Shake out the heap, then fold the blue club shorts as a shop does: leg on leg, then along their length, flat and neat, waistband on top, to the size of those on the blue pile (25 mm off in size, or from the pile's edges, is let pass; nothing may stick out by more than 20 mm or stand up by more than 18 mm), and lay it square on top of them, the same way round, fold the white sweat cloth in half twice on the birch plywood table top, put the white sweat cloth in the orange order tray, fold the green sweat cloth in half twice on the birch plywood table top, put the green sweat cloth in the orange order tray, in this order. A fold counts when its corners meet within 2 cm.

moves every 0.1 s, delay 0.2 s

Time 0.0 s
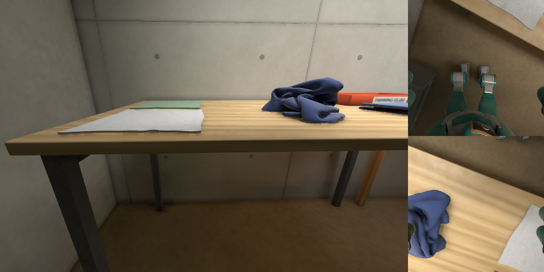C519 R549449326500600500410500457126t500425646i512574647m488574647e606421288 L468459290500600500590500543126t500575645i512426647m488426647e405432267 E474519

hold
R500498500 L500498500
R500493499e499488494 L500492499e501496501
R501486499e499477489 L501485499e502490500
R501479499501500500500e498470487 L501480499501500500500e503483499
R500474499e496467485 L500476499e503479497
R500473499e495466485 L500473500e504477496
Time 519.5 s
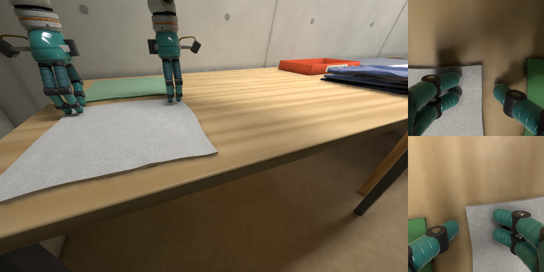C532 R479532362501600496530496405035t500473646i512526647m488526646e542467325 L424532342501600496469504595035t500527646i512475647m488475646e402467273 E480532

hold
Li500499500m500499500
hold
hold
hold
Rt500505500i500495500m500496500 Lt500494499i500504500m500504500
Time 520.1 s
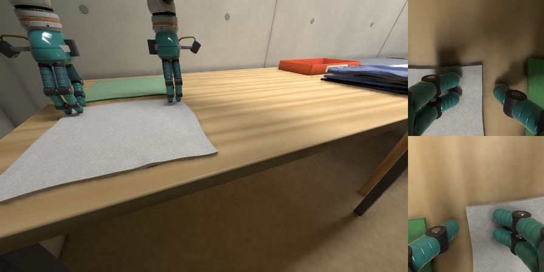C532 R479532361501600496530496405035t500474646i512526646m488525646e542467325 L424532342501600496469504595035t500527646i512475646m488475646e402466273 E480532

R500500501501500500500
Rt500505500m500496500 Lt500494500i500504500m500504500
Rt500505500i500495500m500496500 Lt500496500i500504500m500504500
Rt500505500i500495500m500496500 Lt500496500i500504500m500504500
Rt500505500i500495500m500496500 Lt500495500i500504500m500504500
R500501500t500505500i500495500m500496500 Lt500495500i500504500m500504500
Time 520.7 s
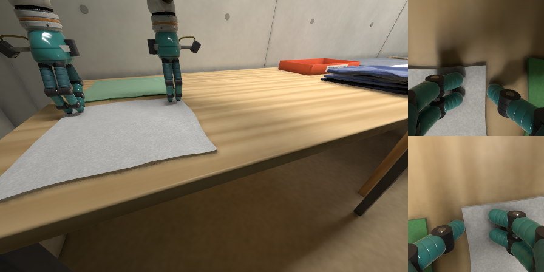C532 R479532362501600497530497405022t500481646i512520647m488520646e542466325 L424532342501600496469504595023t500519645i512480646m488480646e402466273 E480532

Rt500505500i500495500m500496500 L500502501t500496500i500504500m500504500
R500502500t500505500i500495500m500496500 Lt500495500i500504500m500504500
Rt500505500i500495500m500496500 L500502500t500495500i500505500m500505500
R500503501t500505500i500495500m500496500 Lt500495500
Rt500505500i500495500m500496500 Lt500495500i500505500m500505500
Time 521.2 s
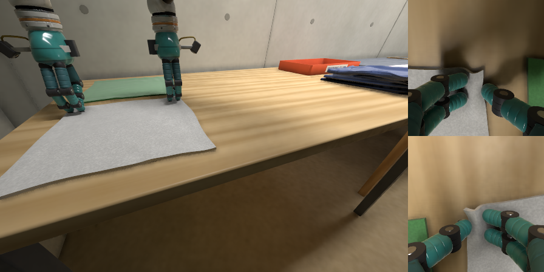C532 R479532362501600497530497405007t500489646i512513647m488514646e542467325 L424532342501600496469504595009t500511645i512485646m488485646e402467273 E480532

Rt500505500i500495500m500496500 L500503501t500495500i500505500m500505500
Rt500505500i500495500m500496500 Lt500495500m500505500
Rt500506500i500494500m500495500 Lt500494500i500505500m500505500
Rt500502499i500499499m500494500 Lt500494499i500505500m500505500
R500503501 Lt500498499i500506500m500503500
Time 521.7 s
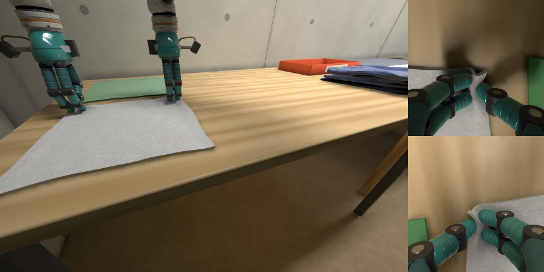C532 R479532362501600497530497405002t500493647i512511648m488512647e542467325 L424532342501600496469504595002t500508647i512488647m488489647e402467273 E480532

Rt500507497i500494498m500495498 L499503500t500493497i500505498m500505498
Rt500519491i500485495m500487494 Lt500481490i500514494m500514494
R500502501t500529483i500477490m500479489 Lt500470482i500522489m500522489
Rt500533478i500473486m500475487 Lt500467477i500525486m500525486
Lt500468478
Rm500475487 L499502500m500525487
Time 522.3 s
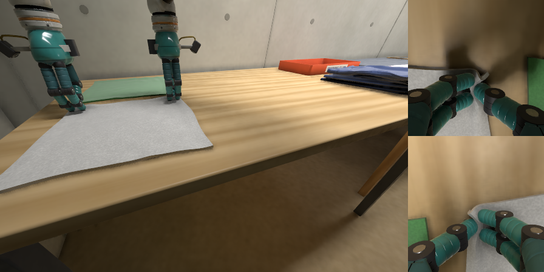C532 R479532362501600497530497405000t500494646i512510647m488510647e542467325 L424532342501600496469504595000t500505646i512492646m488490647e402466273 E480532

R500503500 Li500522488
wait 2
R501498499 L501498499501500500500
R501493497502500500500 L502493497502500501500
R502487494503499501500 L502487495503500501500
R503483492504499501500 L503483492504501501500
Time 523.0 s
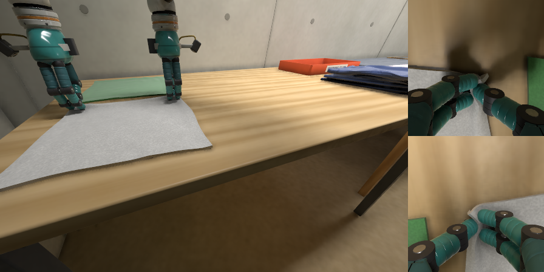C532 R479531361501600498530498405000t500494646i512510647m488510647e544466326 L424531341501600498469502595000t500505646i512495645m488490647e400466272 E480532

R504481490504500501500 L504482490505500501500
R504482488504500501500 L504482488504500502500
R504483487504500501500 L504483487504500502500
R505484486504500502500 L505484486504500501500
R505486485505500502500 L505486485505500501500
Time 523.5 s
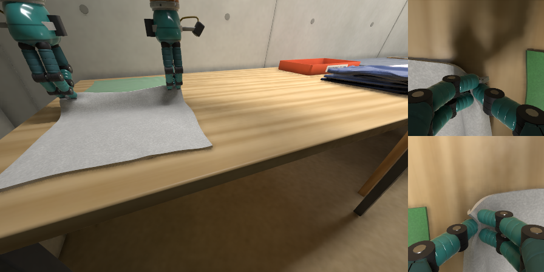C532 R481521356499600506531506405000t500494646i512509647m488510647e552460327 L426521336498600506470493595000t500505646i512495645m488491647e393460266 E480532

R505487484505500502500 L505487485505500502500
R505488483506500502500 L506489483506500502500
R506490483506500502500 L506490482506500502500e488490486
R505492485504500501500 L505493485504500501500
R504495489503500501500 L504495490503500500500
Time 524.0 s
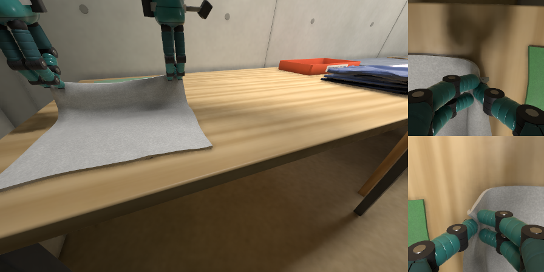C532 R484514347495598517530518406000t500494646i512509647m488510647e561455327 L429514327494598517470482594000t500505646i512495645m488491647e386456259 E480532

R502498495 L502498494501500500500
L500499498
hold
hold
hold
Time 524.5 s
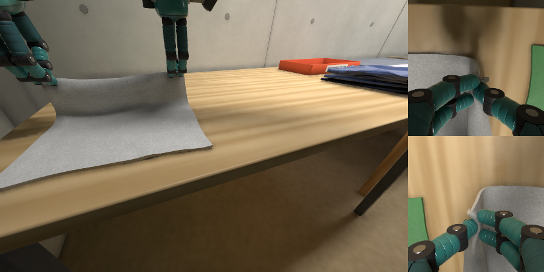C532 R485513344494598520530521407000t500494646i512509647m488510647e563454326 L430512325494598520470480593000t500505646i512495645m488491646e384455257 E480532

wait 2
B499500500
B497500500
B496500500
L500500499 B495500500
B493500500
B492500500
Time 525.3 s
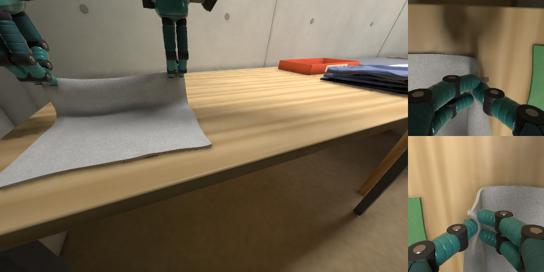C532 R485513344494598520530521407000t500494646i512509647m488510647e564454326 L430512324494598519470480593000t500505646i512495645m488491646e385455256 E480532

B492500500
B491500500
R500500500 B490501500
B490501500
B490500500
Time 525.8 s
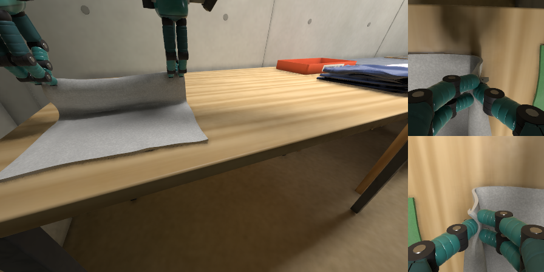C532 R481516341494598519531521407000t500494646i512509647m488510647e559458324 L426516321494598519469480593000t500505646i512495645m488491646e381458252 E480532

B490500500
B490500500
B490500500
B490500500
B491500500
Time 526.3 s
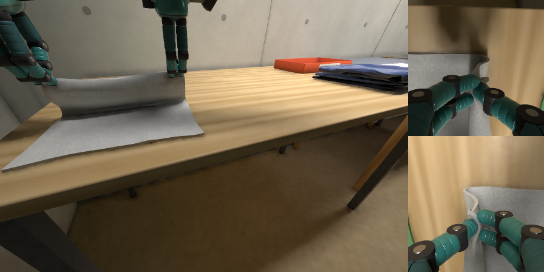C533 R486515342494598520529521407000t500494646i512509647m488510647e564456323 L431515323494598519471480594000t500505646i512495645m488491646e385457255 E480532

B492500500
B493501500
B494501500
B496500500
B497500500
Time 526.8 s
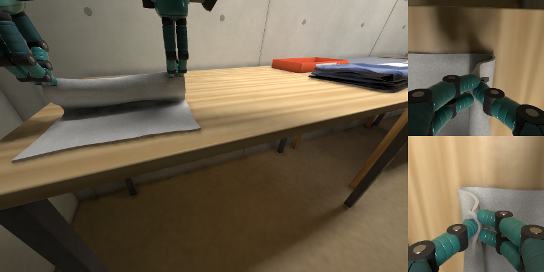C532 R484512339494598520530521407000t500494646i512509647m488510647e562454321 L429512319494598519470480593000t500505646i512495645m488491646e383454252 E480532

hold
hold
hold
hold
hold
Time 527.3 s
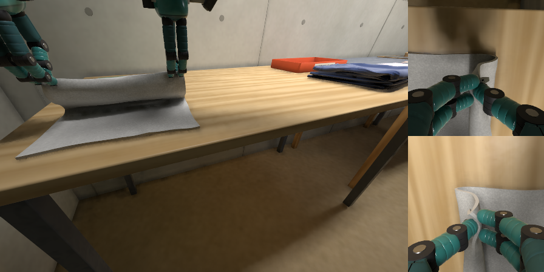C532 R484513341494598520530521407000t500494646i512509647m488510647e562454324 L429513321494598519470480593000t500505646i512495645m488491646e384455253 E480532

hold
hold
hold
hold
hold
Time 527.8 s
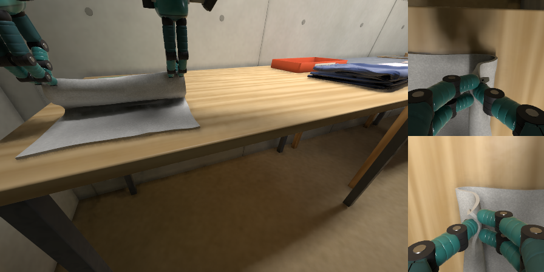C532 R484513341494598520530521407000t500494646i512509647m488510647e562454323 L429513321494598519470480593000t500505646i512495645m488491646e384455253 E480532

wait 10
R501501497501500500500 L501501497501500500500
R502502493503500501500 L502502493503500501500
R504503490504500501500 L503503490504500502500
R504504488505500502500 L504505488505500502500
R505506486505500502500 L505506487505500501500
R506507486505500502500 L505507486506500501500
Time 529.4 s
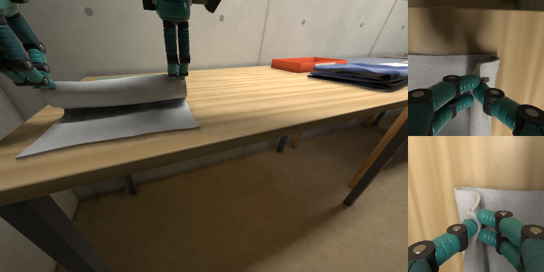C532 R486514337492596525530526408000t500494646i512509647m488510647e565455323 L430514317492596525471474592000t500505646i512495645m488491646e382455251 E480532

R505507486506500502500 L505508486506500502500
R505508486506500502500 L505508486506500502500
R505509486506501502500 L505509487506500502500
R504510487507501502500 L505511488506500502500
R503511487507500502500 L504511488507500502500
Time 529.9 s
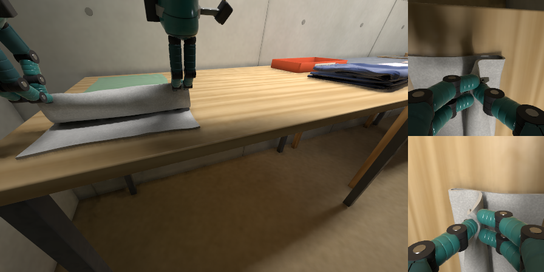C532 R488518330488593536528537412000t500494646i512509647m488510647e568457323 L433518310489593536472462588000t500505646i512495645m488491646e379457246 E480532

R504512487506500502500 L504511488507500502500
R504512488506500502500 L504512488506500502500
R503512489506500502500 L504512489506500502500
R503512490506500501500 L503511490505500502500
R502510491505500501500e495505501 L503510491504500502500
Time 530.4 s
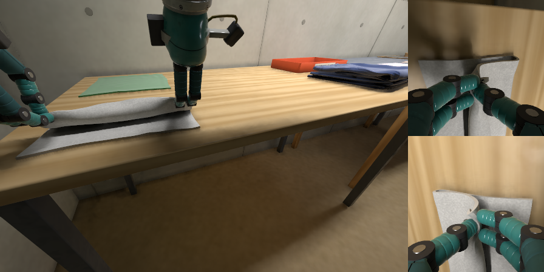C532 R490524323485587547527549417000t500494646i512509647m488510646e568462323 L435524304485587547473451583000t500505646i512496645m488491646e377462244 E480532

R502507493503500501500 L502507493503500501500
R501504495502500501500 L502505496503500501500i500519490
R501503498
L500501499
hold
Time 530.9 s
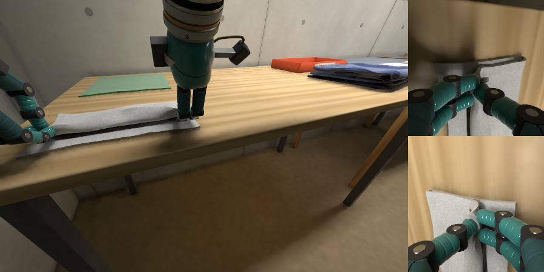C532 R491528320484584552526554420000t500493646i512509647m488510646e566464323 L436528301483584552475445580000t500505646i512496645m488491646e377466244 E480532

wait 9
Lt500487491
Lt500514499
Lt500514499
Lt500517500
Lt500519499
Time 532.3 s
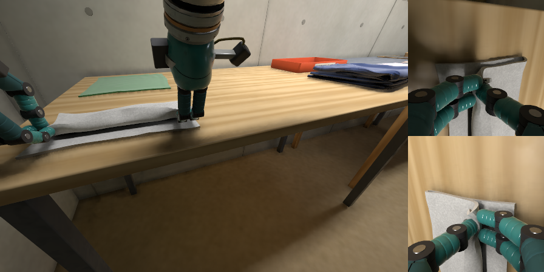C532 R491528320484584552526554420000t500493646i512509647m488510646e566464323 L436528301483584552475446580000t500515646i512506640m488501643e377466244 E480532

Lt500517500
hold
Li500500499
hold
hold
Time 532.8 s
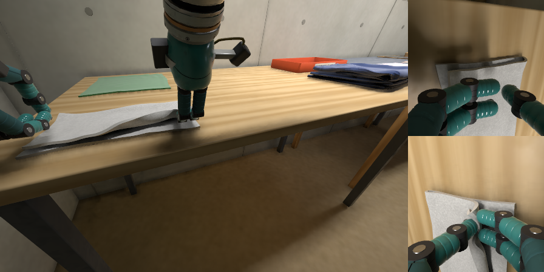C532 R491528320484584552526554420000t500493646i512509647m488510646e566464323 L436528301483584552475446580006t500538646i512514635m488515634e377466244 E480532

hold
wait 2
Rt500502495
Rt500487499
Rt500486499
Rt500483500
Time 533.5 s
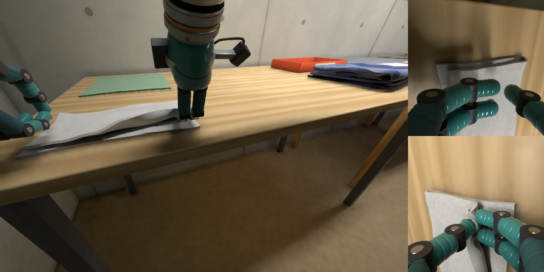C532 R491528320484584552526554420000t500482646i512497642m488495640e566464323 L436528301483584552475446580007t500539646i512514634m488515634e377466244 E480532

Rt500482499
hold
hold
hold
hold
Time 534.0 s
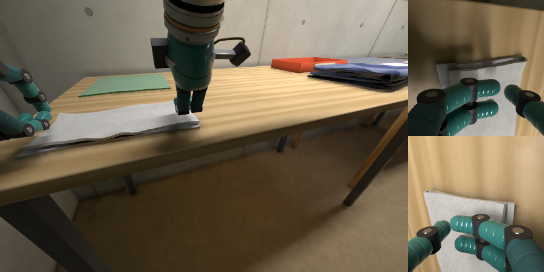C532 R491528320484584552526554420005t500462645i512484634m488486634e566464323 L436528301483584552475446580007t500539646i512514634m488515634e377466244 E480532

hold
hold
Rt500501500
hold
R500500497t500502500 L501500498
R501500495 L502500495
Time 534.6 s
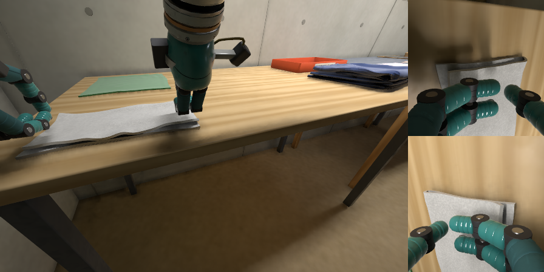C532 R491528320484584552526554420005t500462645i512484633m488486634e566464323 L436528301483584552475446580007t500539646i512514634m488515634e377466244 E480532

R502500492 L504500492
R502499490 L504499491499500500500
R502498491499500500500 L504498491
R502498493 L503498492499500499500
R502498494499500499500 L503498494499500499500
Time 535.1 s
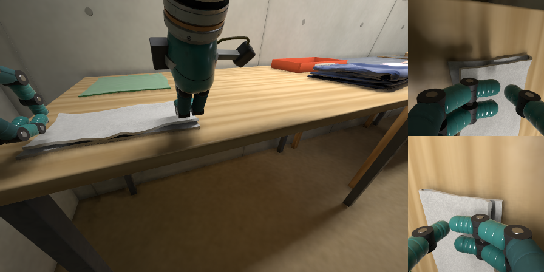C532 R492527316483584551526554420004t500463645i512484633m488486634e565465323 L438527297483584551474446580007t500539646i512514634m488515634e377466244 E480532

R502498495498500499500 L502498495498500499500
R501496497497500499500 L502495496497500499500
R501493497497500499500 L501493497497500499500
R501491498496500499500 L501491498496500499500
R501490499496500499500 L500490499496500499500
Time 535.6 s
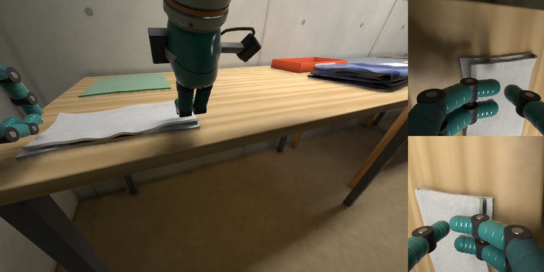C532 R493525313485586548527550418004t500463645i512484633m488486634e565463323 L439525294485587548473450582007t500539646i512514634m488515634e377464244 E480532

R500491499497500499500 L500491500497500499500
R500493499498500499500 L500493500498500499500
R500497500t500501499
L500499500499500500500
hold
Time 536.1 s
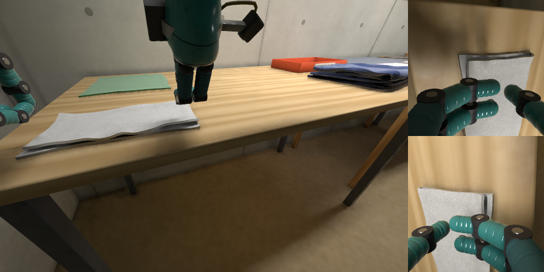C532 R493521313486589544527546415003t500464645i512484633m488486634e566460323 L439521294486589543473454585007t500539646i512514634m488515634e377461244 E480532

R500500500
R499500500499499500500t500482501i500519508m500519508 L500500500500499500500t500512499i500481508m500481508
R495499503498497499500t500488501i500544513m500542512 L500499501499497499500t500504500i500458513m500457513
R491499506497494498500t500490501m500539511 L501498503498494497500i500461511m500460511
R485498508496490497500t500496500e495492500 L501497506497491495500t500498500e503496504
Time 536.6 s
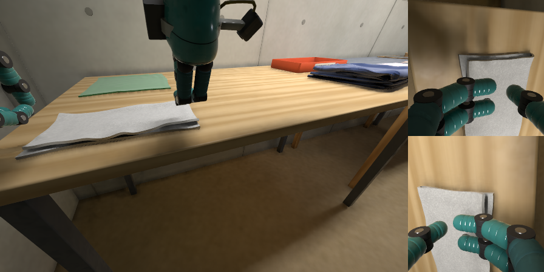C532 R492521313486590542529544415031t500453645i512500641m488502641e566460323 L439521294486590542471456585030t500545645i512498641m488499641e377460245 E480532

R481497509495487496500 L501497508496488495500t500498500e504496507
R478496512494486495500t500501499 L500497509496486494500t500495500e505498507
R476496513493485494500t500507500i500502500 L501497509496485493500t500489500
R474495513493484495500t500512500 L501496510495485493500t500488500
R474496513493484495500t500513500 L501496510495485493500t500498499i500502499m500502499
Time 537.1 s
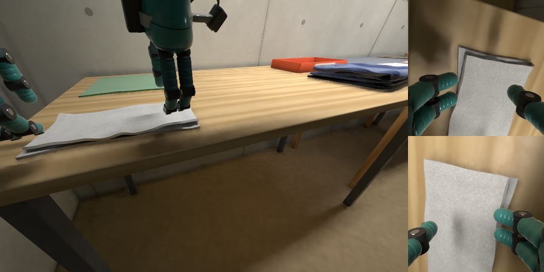C532 R482520319486595529552532421058t500452645i512527646m488527647e561457324 L440520298487594533448466578050t500539646i512472647m488472647e379459248 E480532

R475496513493484495500t500512500 L500496509495485493500t500490498i500509498m500509498
R475496513493484495500t500504500 L500497509495485493500t500497500i500501500m500501500
R475497513494484495500t500506499i500494499m500494499 L500497510495485493500t500489498i500505499m500505499
R475497514494484495500t500503500i500501500m500501500 L501497510495485493500t500500501i500495501m500495501
R475496514493484495500i500501500m500501500 L501496510495485493500
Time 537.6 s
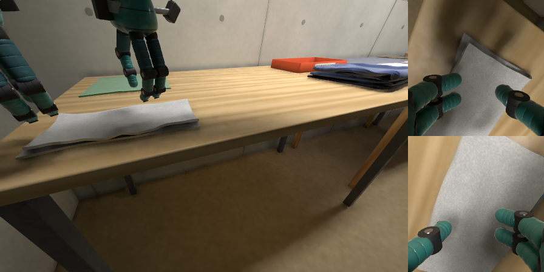C532 R466518326490599511578515439041t500467645i512526646m488525646e549457323 L440518303493598519422483560032t500526644i512477646m488477646e381460251 E480532

R475496513493484495500t500508499i500496499m500496499 L500497509496485493500
R474496513494484494500t500503500i500501500m500502500 L500497509496485493500
R474496513494485495500t500501500m500502500 L500497509495485493500
R477497512494486496500i500503501 L500497508495486493500
R482498511495488496500 L501497507497488494500
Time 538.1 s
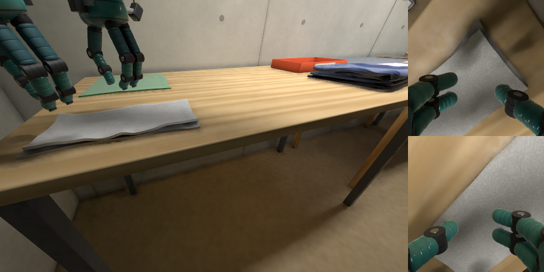C532 R454516332498600497592500461037t500472645i512526646m488526646e528457318 L440516307501599510408497539039t500529646i512473646m488473646e383461253 E480532

R486498508497490497500 L501497505498491496500
R490498505498493498500 L500498503498494497500
R495499503 L500500502
hold
hold
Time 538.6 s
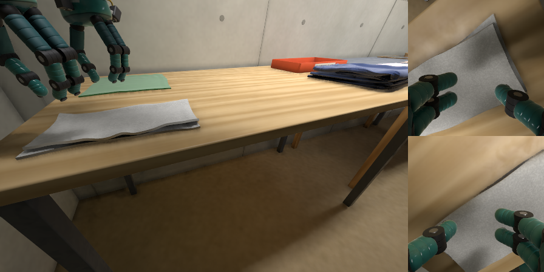C532 R447515335504599490597493476039t500471645i512528647m488528646e513458311 L441515310507600506403506524039t500529646i512473646m488472646e384462254 E480532

hold
B502498500
B508492500
B517483500
B524475500
